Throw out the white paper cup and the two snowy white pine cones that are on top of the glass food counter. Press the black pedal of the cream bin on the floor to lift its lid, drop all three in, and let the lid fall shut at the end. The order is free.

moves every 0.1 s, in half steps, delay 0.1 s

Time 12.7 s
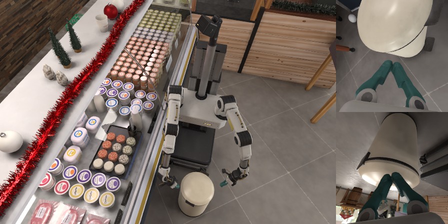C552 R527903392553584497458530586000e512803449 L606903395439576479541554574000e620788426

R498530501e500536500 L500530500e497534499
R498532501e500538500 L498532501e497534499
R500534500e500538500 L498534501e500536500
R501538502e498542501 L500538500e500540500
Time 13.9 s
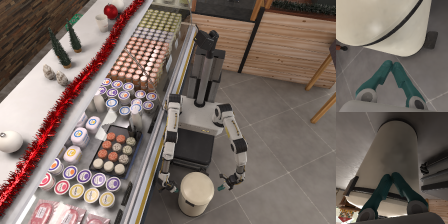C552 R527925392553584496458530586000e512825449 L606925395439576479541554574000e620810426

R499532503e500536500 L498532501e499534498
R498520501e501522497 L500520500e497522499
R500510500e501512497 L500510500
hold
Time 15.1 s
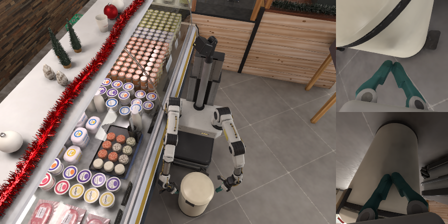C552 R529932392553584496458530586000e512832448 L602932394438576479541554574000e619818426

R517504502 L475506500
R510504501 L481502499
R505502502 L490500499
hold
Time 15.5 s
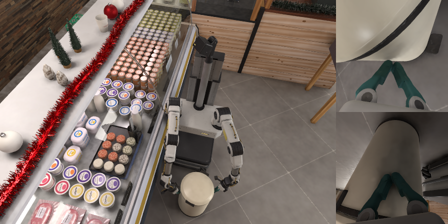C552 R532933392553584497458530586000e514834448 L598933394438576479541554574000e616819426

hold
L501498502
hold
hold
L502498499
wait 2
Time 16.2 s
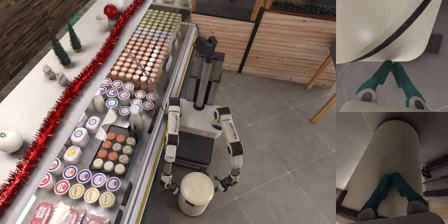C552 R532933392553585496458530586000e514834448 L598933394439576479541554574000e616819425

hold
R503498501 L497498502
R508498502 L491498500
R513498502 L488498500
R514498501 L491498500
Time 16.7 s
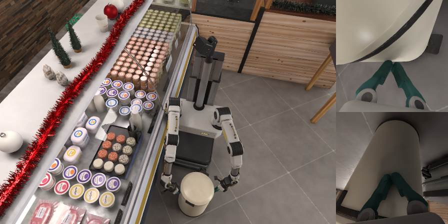C552 R532933392553585496458530586000e514833448 L597933394439576479541554574000e616819425

R514498501 L491498500
R515498503 L488498500
R515498503 L487498501
hold
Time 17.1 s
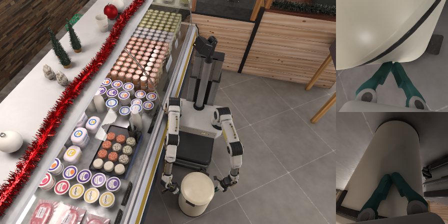C552 R532933392553585496458530586000e515833448 L597933394439576478541553574000e616818425

hold
hold
R518498508501500497500 L489498501
R522498515501502497500 L494498501498506501500
R529498523501506497500 L499498503498510501500
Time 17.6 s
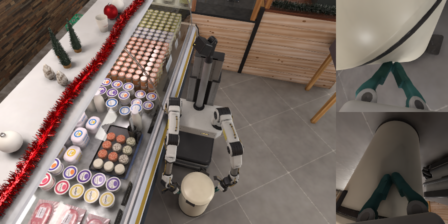C552 R533933393553585496459530586000e515832448 L597933394439577479541553574000e616818425

R533498530501510497500 L504498503499512503500
R534498536501512497500 L506498503501514502500
R536498539501512497500 L507498505501514502500
R533498539501512497500 L507498505499514503500
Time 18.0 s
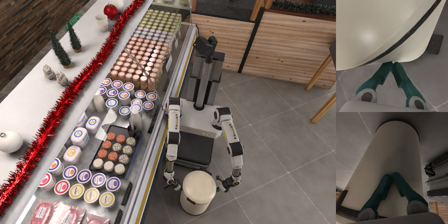C552 R537933398552585491466530589000e516825447 L601933395438577484547553570000e616820425

R531498535501510497500 L505498504499514503500
R527498524501506497500 L501498502498510501500
R523496517501504497500 L497498502500506500500
hold
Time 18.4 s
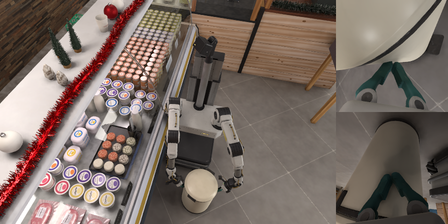C552 R540933404551585487473530592000e515819446 L604933395437577488552554566000e617821426

hold
hold
R505494502 L500496500
R496490505 L511492499
R484486504 L524488498
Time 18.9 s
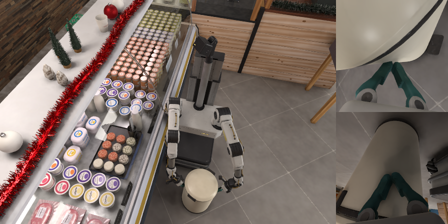C552 R540933405551585487474529592000e515819446 L604933395437577489553553566000e617821426

R472486504 L533486497
R475490505 L530488497
R481492504 L523490496
R488494502 L512494498
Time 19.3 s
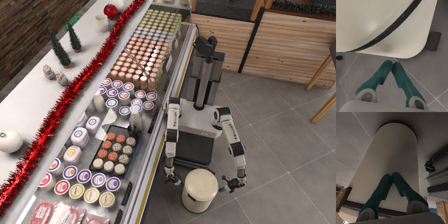C552 R536931406552585487474530592000e513816446 L610931394436576489553553566000e619821426

hold
hold
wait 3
R502498499
hold
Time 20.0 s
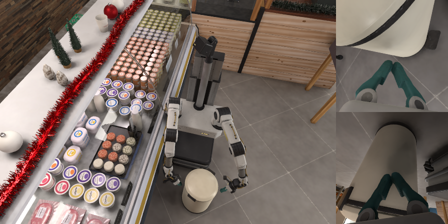C552 R535930406552585488474530592000e512816446 L612930394436576489553553566000e620821426

R500500500
hold
hold
L498496501
R500492500 L498492501
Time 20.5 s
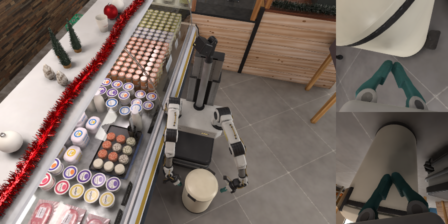C552 R535931406552585488473530592000e512816446 L612930394436576489553553566000e620821426

R500484500e496488500 L500484500e503488501
R498474501e496480500 L500476500e503480501
R498466501e500470500 L500466500e500472500
R501458502e502462499 L498458501e500462500
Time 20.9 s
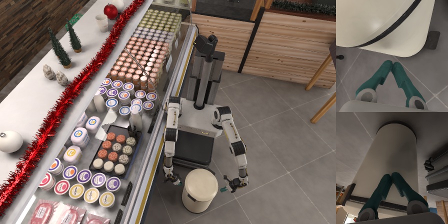C552 R535928405552585488474530592000e511813446 L612928394436576489553554566000e620818426

R501450502e500454500 L500448500e500452500
R499444503e500448500 L499444503e497448499
R498442501e502446499 L498440501e497446499
R500450500e502454499 L498450501e500454500
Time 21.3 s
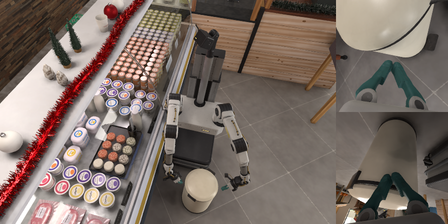C552 R535917406552585488473530592000e511803446 L612917394436576489553553566000e620808426

R500452500e500456500 L500452500e500456500
R500452500e500456500 L501452502e500456500
R499454503e502458499 L499452503e500458500
R499454503e502458499 L498454501e500458500
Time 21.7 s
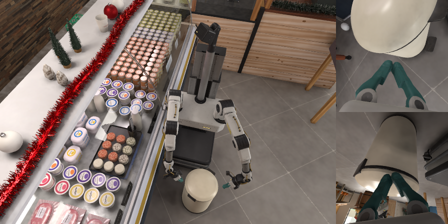C552 R535907405552585488474530592000e512792446 L612907394436576489553553566000e619797426

R501452502e500458500 L500452500e498456501
R500452500e500458500 L501452502e498456501
R498452501e500458500 L499452503e500458500
R498454501e500458500 L498454501e500458500
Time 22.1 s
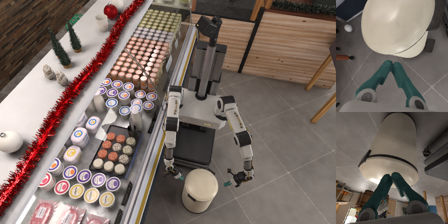C552 R535897405552585488474530592000e512783446 L612897394436576489553553566000e619788426

R501454502e500460500 L498454501e503458501
R501454502e502458499 L498454501e500458500
R498456501e502460499 L501456502e500460500
R498456501e500460500 L501454502e500460500
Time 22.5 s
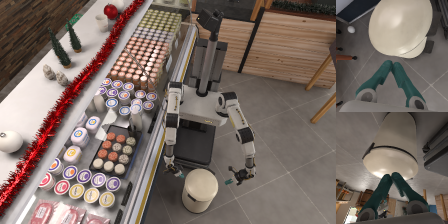C552 R535887406552585488474530592000e512773446 L611887394436576489553553566000e620778426

R499452503e500456500 L499450503e500456500
R501450502e500454500 L498450501e500454500
R500452500e502456499 L498452501e500458500
R498454501e502460499 L500454500e500458500
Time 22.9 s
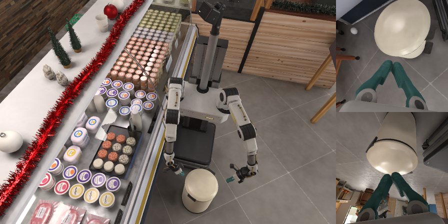C552 R535878406552585488473530592000e512763446 L612878394436576489553553566000e620768426

R499460503e500464500 L501458502e500464500
R499466503e500470500 L499466503e500472500
R500476500e500480500 L498476501e500482500
R500488500e500492500 L498486501
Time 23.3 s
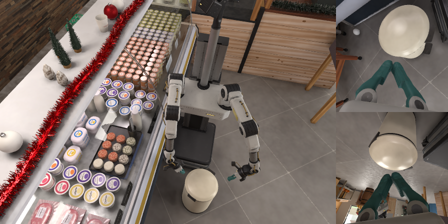C552 R535869406552585488473530592000e512755446 L612869394436576489553553566000e620760426

R499494503e502498499
hold
hold
hold
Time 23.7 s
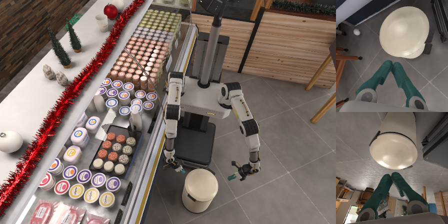C552 R535868406552585488473530592000e512754446 L612868394436576489553553566000e620758426

R500496500
R498488501e500494500 L501488502e500492500
R498478501e498484501 L501478502e503482501
R499470503e500474500 L498468501e500472500
R499462503e500468500 L498462501e497468499
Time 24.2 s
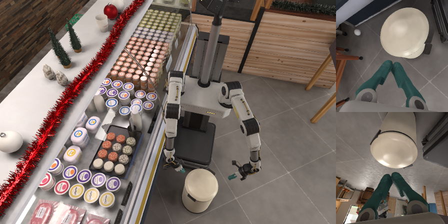C552 R535865405552585488474530592000e512751446 L612865394436576489553553566000e620756426

R499454503e500458500 L498454501e497458499
R500444500e502450499 L498444501e499450498
R501448502e502454499 L499448503e497452499
R499452503e502456499 L499452503e500456500
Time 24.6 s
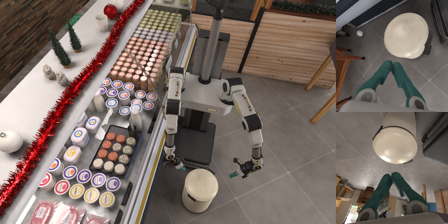C552 R535855405552585487474530592000e512742446 L612855394436576489553554566000e620747426

R499456503e500460500 L499454503e500460500
R498452501e500458500 L499452503e498456501
R498452501e500456500 L498452501e500456500
R499452503e502458499 L498452501e500458500
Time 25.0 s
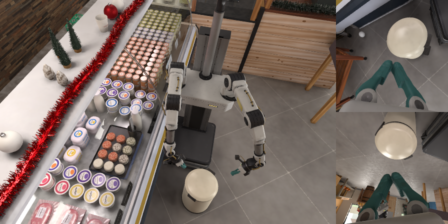C552 R535845405552585488474530592000e512732446 L612845394436576489553553566000e619737426

R501452502e502458499 L501452502e500458500
R501452502e500458500 L501452502e500458500
R498456501e500460500 L499456503e500460500
R498456501e502460499 L498456501e500460500
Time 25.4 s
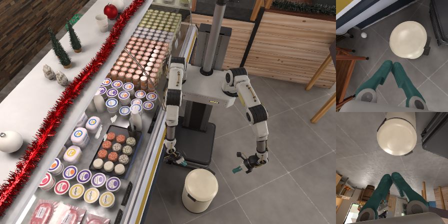C552 R535837405552585488473530592000e512722446 L612837394436576489553553566000e620727426

R499452503e502456499 L498450501e500454500
R499450503e500454500 L499450503e500454500
R499450503e500456500 L499450503e498454501
R499454503e502458499 L499454503e500458500
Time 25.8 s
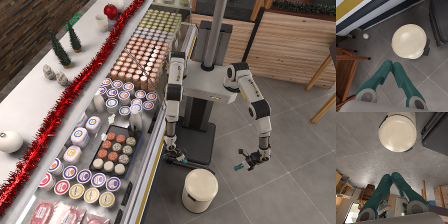C552 R535826405552585488473530592000e512712446 L612826394436576489553553566000e620717426

R498452501e502456499 L498450501e500456500
R498452501e500458500 L498452501e500458500
R499452503e500456500 L499450503e498456501
R499454503e500458500 L499452503e500458500
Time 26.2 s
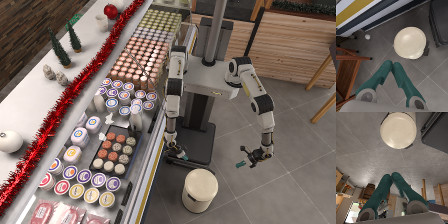C552 R535816405552585488473530592000e512703446 L612816394436576489553553566000e620708426

R499456503e502460499 L499454503e500460500
R499462503e502466499 L499462503e500466500
R501470502e500474500 L499470503e501474502
R499478503e502484499 L498480501
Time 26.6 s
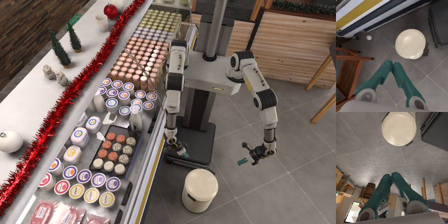C552 R535808406552585488473530592000e512694446 L612807394436576489553553566000e620699426

R498488501e499492498 L498488501
hold
hold
hold
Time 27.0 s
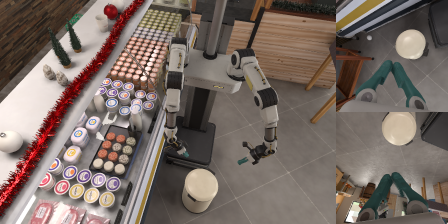C552 R535806405552585488474530592000e511691446 L612806394436576489553553566000e620696426

R479480496497498502500 L508506509497496502514
R458460487496498505500 L514518517493492504510
R441442481495498507500 L519528526491488505500
R427430477494496510500 L522534531490486506516
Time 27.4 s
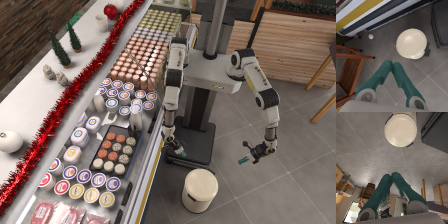C552 R529801403550586486472531591000e510688447 L614809396435575485549556566000e622698427

R423424477493496513500 L521534534490484506500
R421422478493498513500 L521534534489482504515
R423422481492498511500 L520532535489482504500
R424422483491498512500 L517532534490482503512
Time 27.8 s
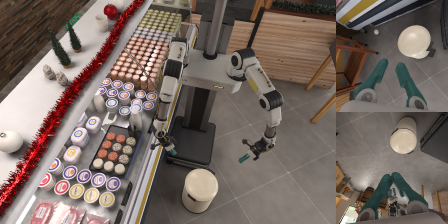C552 R513785398542589482468533589000e508675449 L618817403435570471539563567022e630705431

R423420486492498514500 L515530535490480503500
R424418488493498513500 L514528533489480501506
R424416492492498511500 L511526533489480501500
R425418494491498512514 L509524532491478500506
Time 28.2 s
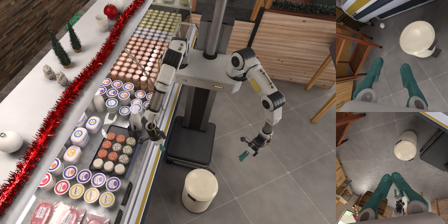C552 R497768395534591477463535586000e507664453 L622824409439566457528569567034e637712436

R426416496492500514508 L506522531491478500500
R427416500492500514515 L505522529493478499506
R427416505492500514500e487462530 L504520528493476499500
R426414507492500514511 L501518527495476498506
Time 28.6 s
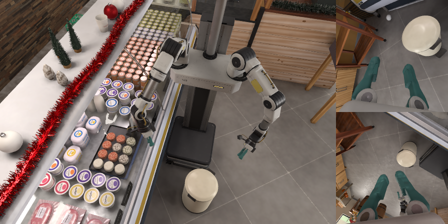C552 R482750394525592471459537584014e506655458 L623829415446563444517573566046e642717442

R427414509491500512500 L500518528496476497500
R427416513492500511512 L499516526497474499506
R427418518493502513500 L498514522497474499500
R427418521493502513509 L497514520499474498506
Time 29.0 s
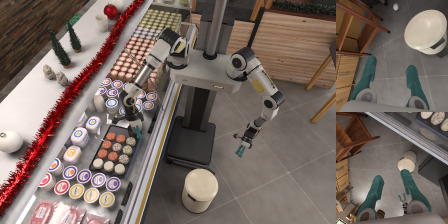C552 R466732396516593466456538581034e503647465 L623833421458562433505575566058e645722447

R426420523492502514500 L494512517499474498500e511518524
R426422528494502515509 L494512517501474497507e509516525
R426422532494502515500 L494510515503474498500
R427422537494504515509 L492510514504472500500
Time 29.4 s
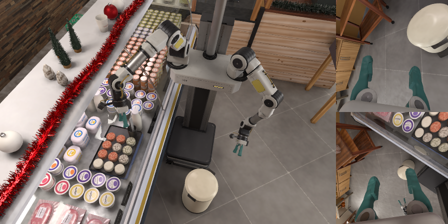C552 R450715401506592461453537580052e502642471 L622836424473562427493575566071e647726452

R429426540494504515500 L492508509507472501500
R428426543496504514510 L493508508507474501500
R427428546496504514500 L492506507510474501500
R428432547497504515500 L491506505510474501500
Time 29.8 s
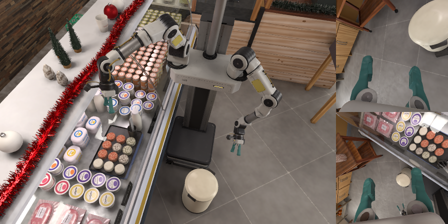C552 R435699410496590458452535580071e500638477 L621838426487566426479571567071e647729455

R427434553500504516500 L491506500511474503500
R427438557500504516500 L493506499515474506500
R428440559500506516500 L493506499516474507500e504500503
R427442562503506517500 L492506498517474509500
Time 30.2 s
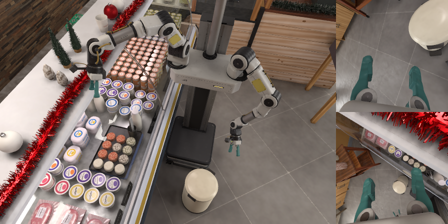C552 R419686421484589457451530582071e497636480 L619840426499573432464564568071e647729455

R426446565505506518500 L494508494518474511500
R424450566506506519500 L495506491520474514500
R427458562506508519500 L496504493521474518500
R432464559508508518500 L499504494521476520500
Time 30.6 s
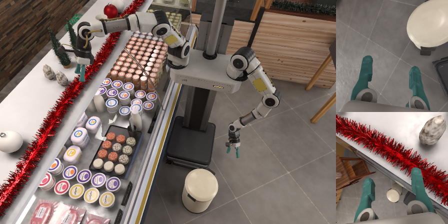C552 R403674434470588462451520585071e492637483 L617842424504582442445550567071e648728455

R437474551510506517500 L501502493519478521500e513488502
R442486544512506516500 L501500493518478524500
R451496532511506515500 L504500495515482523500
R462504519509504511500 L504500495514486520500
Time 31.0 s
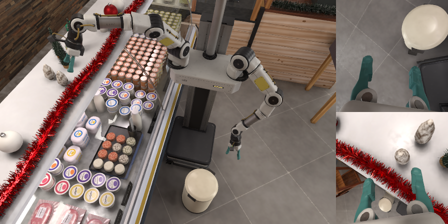C552 R391670443460586469453509588071e485641483 L617842423500589454429533563071e650726455

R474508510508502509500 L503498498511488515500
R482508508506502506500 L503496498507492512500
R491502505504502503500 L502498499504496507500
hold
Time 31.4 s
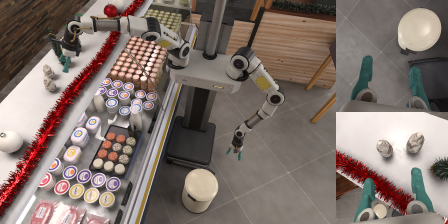C552 R384672446454585475455501589071e482644482 L618842422493592461420518558071e652723455

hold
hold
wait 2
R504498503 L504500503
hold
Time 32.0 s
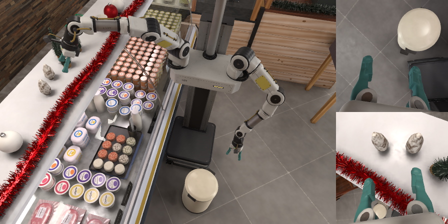C552 R384672446453585476455501589071e481645482 L618842422493592461420518558071e652723455

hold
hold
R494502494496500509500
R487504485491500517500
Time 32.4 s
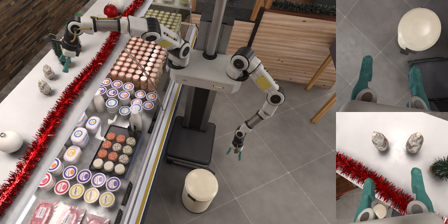C552 R384672446453585476455501589071e482645482 L618842422493592461420518558071e652723455

R479506475488500523500
R475508468486500528500
R472510467485500531500
R470512467485500531500
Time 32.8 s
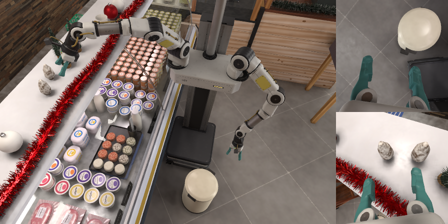C552 R380674441441575470455500589071e485643480 L618842422493592461420518558071e652723455

R454526464489502525500
R442542462493502516500
R443546468496500509500
R452540476
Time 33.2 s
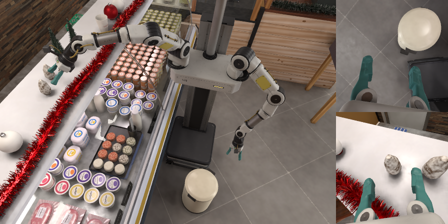C552 R370680433430562465455500589071e481649477 L618842422492592461420518558071e652723455

R464526486
R474518490
R482514492
R486512496
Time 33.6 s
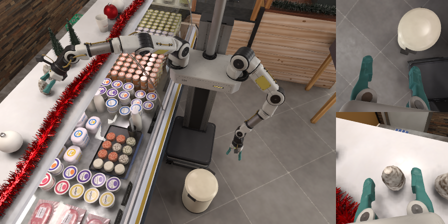C552 R362686428429561464455500589071e472660476 L618842422493592461420518558071e652723455

R493506499
hold
hold
R503496501
